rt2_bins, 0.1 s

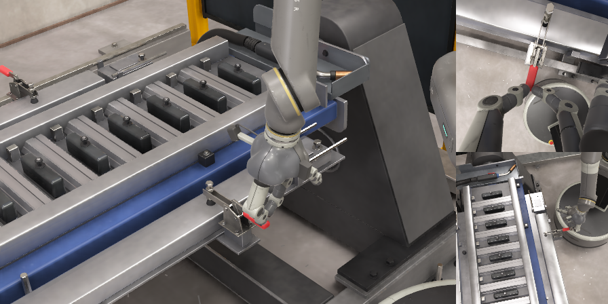R 453 -3 60, 17 -11 -98, -55 -84 0, 3, tips 0 -17 176, 30 124 158, 0 9 177, -30 125 157. Camera 404 1099 943, 8 -82 -56, -100 -6 -6

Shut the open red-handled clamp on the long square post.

0 126 130 141 128 128 128 165 128 122 128 128 128 128 128 134 128 128 128 128
